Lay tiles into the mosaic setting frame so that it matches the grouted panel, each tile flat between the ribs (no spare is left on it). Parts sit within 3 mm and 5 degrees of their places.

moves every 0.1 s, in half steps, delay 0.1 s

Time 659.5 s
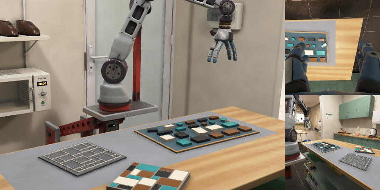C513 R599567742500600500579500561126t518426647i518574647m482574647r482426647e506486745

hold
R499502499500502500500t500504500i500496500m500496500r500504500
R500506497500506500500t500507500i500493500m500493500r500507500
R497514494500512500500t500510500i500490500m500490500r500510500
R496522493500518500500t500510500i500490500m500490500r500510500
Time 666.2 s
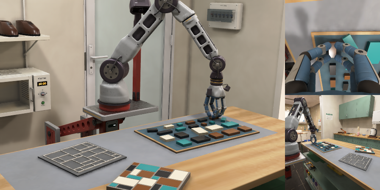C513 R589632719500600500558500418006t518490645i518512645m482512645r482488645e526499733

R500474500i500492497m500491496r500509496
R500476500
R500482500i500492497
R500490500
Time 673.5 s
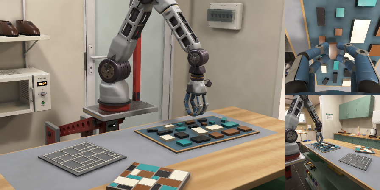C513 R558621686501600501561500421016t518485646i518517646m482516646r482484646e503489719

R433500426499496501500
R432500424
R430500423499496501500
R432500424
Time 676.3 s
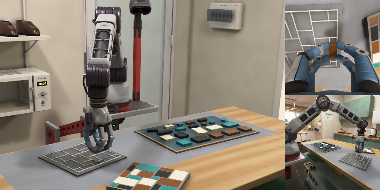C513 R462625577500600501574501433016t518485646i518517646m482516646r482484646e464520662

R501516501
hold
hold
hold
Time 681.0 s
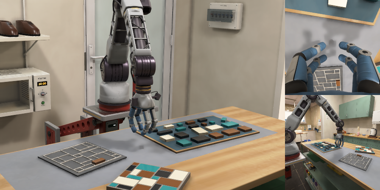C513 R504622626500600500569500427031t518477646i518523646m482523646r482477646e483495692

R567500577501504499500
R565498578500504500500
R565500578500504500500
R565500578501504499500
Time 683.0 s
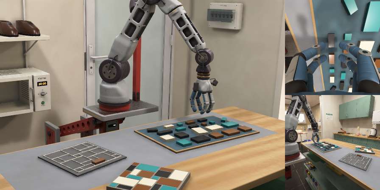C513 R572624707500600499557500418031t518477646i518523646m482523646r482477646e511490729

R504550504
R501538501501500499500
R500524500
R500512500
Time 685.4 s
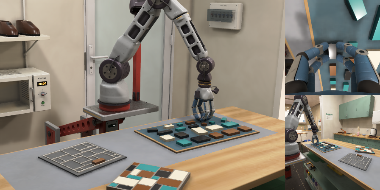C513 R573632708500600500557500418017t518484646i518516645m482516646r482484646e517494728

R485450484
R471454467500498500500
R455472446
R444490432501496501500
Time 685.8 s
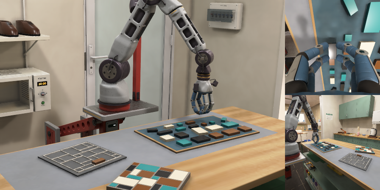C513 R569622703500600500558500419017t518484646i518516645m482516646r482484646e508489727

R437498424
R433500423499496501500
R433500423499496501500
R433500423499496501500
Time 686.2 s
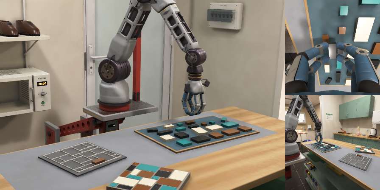C513 R555621687500600500560500420017t518484646i518516645m482516646r482484646e502488721

R433500423500496500500
R435500422500496500500
R435500422499496501500
R433498423
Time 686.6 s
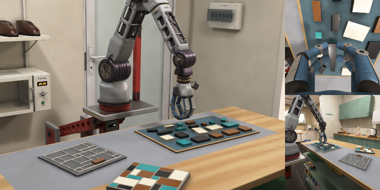C513 R541621671500600501562501422017t518484646i518516645m482516646r482484646e496488713

R434498424499496501500
R434500424
R435502422499496501500
R435502422499496501500
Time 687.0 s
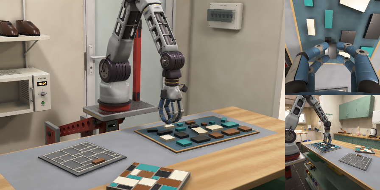C513 R529621656500600501564500423017t518484646i518516645m482516646r482484646e492489708

R437500422499496501500
R436500423500496500500
R435500422
R433500423499496501500
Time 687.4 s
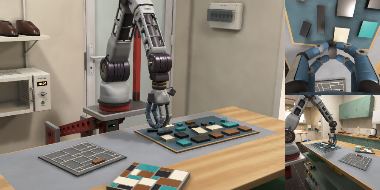C513 R515621639500600501567501425016t518484646i518516645m482516646r482484646e487492699

R433500423499496501500
R436500423499496501500
R436500423
R436500423499496501500
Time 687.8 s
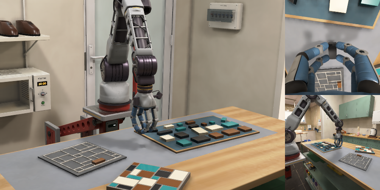C513 R501621623500600501569501427016t518484646i518516645m482516646r482484646e481496690

R435500422
R435500422500496500500
R435500422500496500500
R433502423497496500500
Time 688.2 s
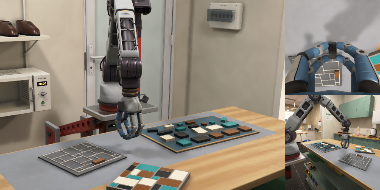C513 R485621604500600501571501429016t518484646i518516645m482516646r482484646e474504677

R433502423497496500500
R433502423
R435502422500496500500
R436502423
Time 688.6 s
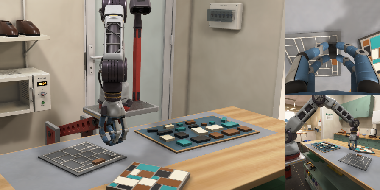C513 R471622587500600500572500431016t518484646i518516645m482516646r482484646e467513667

R437500424499496501500
R440502430
R452514443499498501500
R466526461500498500500
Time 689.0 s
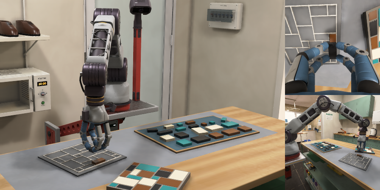C513 R458622572500600500574500433016t518484645i518516645m482516646r482484646e461525658

R482532478
R493532493
R501522499
R500510500499500501500
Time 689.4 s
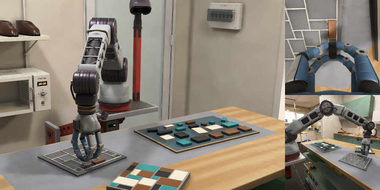C513 R455628568500600501575500434016t518484645i518516645m482516646r482484646e459530655

R500504500
hold
hold
hold
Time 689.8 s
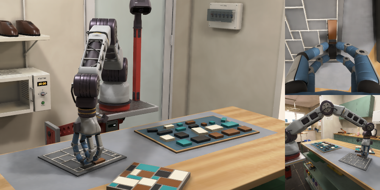C513 R455630568500600500575500434016t518484645i518516645m482516646r482484646e460530655

hold
R501504501500502500500
R501510501
R501514501500502500500
R500514500500502500500
R499514499
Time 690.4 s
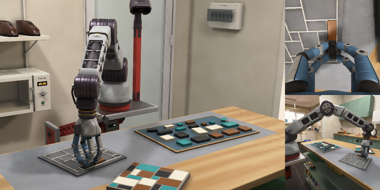C513 R455632568500600500574500433016t518484645i518516645m482516646r482484646e460531654

R499512499
R500508500
hold
hold
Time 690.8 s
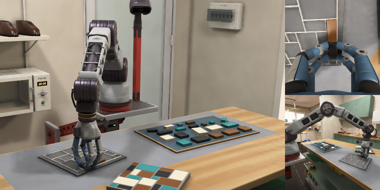C513 R455634568500600500574500432016t518484645i518516645m482516646r482484646e460532654

hold
Rt500503499i500496499m500495498r500506498
Rt500501500i500499500m500499500r500501500
Rt500499500i500501500m500501500r500499500
Rt500499500
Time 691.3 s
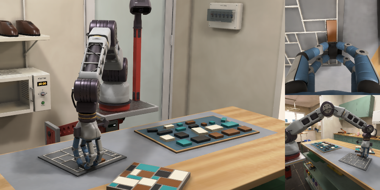C513 R455634568500600500574500432019t518482646i518518646m482518646r482483646e460532654

Rt500499500i500501500m500501500r500499500
Rt500499500i500501500m500501500r500499500
Rt500497500i500503500m500504500r500496500
Rm500503500r500497500
Rt500497500i500503500m500503500r500496500
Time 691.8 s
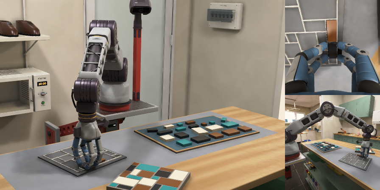C513 R455634568500600500574500432023t518480646i518519646m482520646r482481646e460532654

Rt500497500i500503500m500502500r500497500
hold
Rm500502500r500498500
Rt500499501i500501501
Ri500501501
hold
R500496500
R500486500
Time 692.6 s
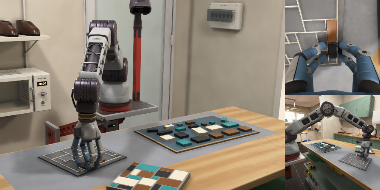C513 R455634568500600500574500432031t518476647i518523647m482524646r482477646e460532654

R500474500
R500462500
R508454509
R522454526500502500500
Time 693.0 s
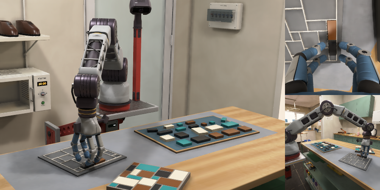C513 R455627568500600500574500432031t518476647i518523647m482524646r482477646e460528656

R540466545500504500500
R555482564500504500500
R563496576501504499500
R565500578501504499500
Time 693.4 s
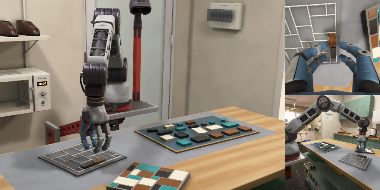C513 R464622579500600500572500431031t518476647i518523647m482524646r482477646e465515665

R565500578500504500500
R568498579500504500500
R567500577501506499500
R567500577501506499500
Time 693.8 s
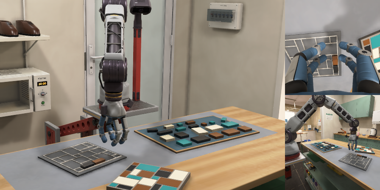C513 R478622596500600499570500428031t518476647i518523647m482524646r482477646e472505675

R567500577500504500500
R567498577501504501500
R567500577503506500500
R568500576501506499500
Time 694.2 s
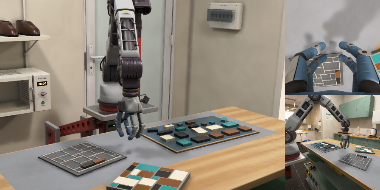C513 R491622610499600500567500426031t518476647i518523647m482524646r482477646e477500683

R567500577
R567500577501504499500
R566500576500506500500
R566502576
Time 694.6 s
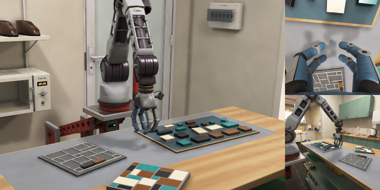C513 R507622629500600500564500423031t518476647i518523647m482524646r482477646e485493695

R565500578501504499500
R567500580501504499500
R567498580501506499500
R567500577
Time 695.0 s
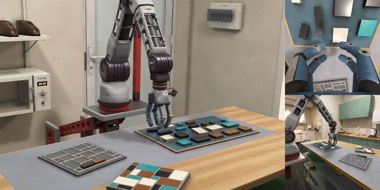C513 R521622646500600500562500421031t518476647i518523647m482524646r482477646e490490704

R566500576501504499500
R564500577500506500500
R564502577
R561508571501504499500
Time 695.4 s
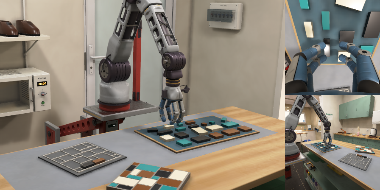C513 R533622660500600500559500419031t518476647i518523647m482524646r482477646e494489710

R548524554
R527544529501502499500
R511552512
R503544503
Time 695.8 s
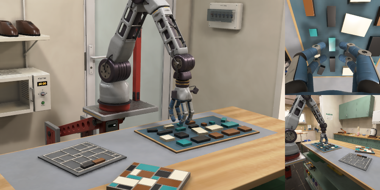C513 R544628672500600500557500418031t518476647i518523647m482524646r482477646e502491711

R500530500
R500518500
R500508500
hold
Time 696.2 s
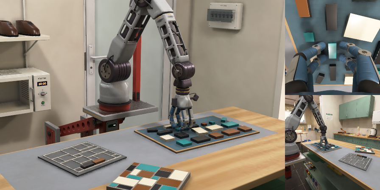C513 R544634672500600500557500418031t518476647i518523647m482524646r482477646e505493709

hold
hold
Rt500504500i500496500m500497501r500503501
Rt500506500i500495500m500496501r500504501
Ri500495500m500496500r500505500
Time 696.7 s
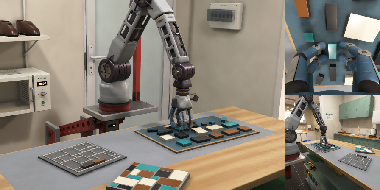C513 R544634672500600500557500418026t518479647i518521647m482522647r482478647e505493708

Rt500504500i500496500m500494500r500505500
Rt500504499i500494498m500494498r500507498
Rt500501500i500498500m500499500r500502500
Rt500502499i500498499m500498499r500502499
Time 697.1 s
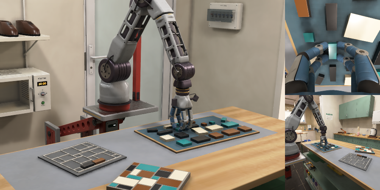C513 R544634672500600500557500418019t518483647i518517646m482518646r482483647e505493708

Rt500506498i500493498m500493498r500507498
Rt500509497i500488496m500488496r500511496
Rt500508497
Rt500506498i500490497m500491497r500509497
R500494500t500505498i500493498m500494498r500507498
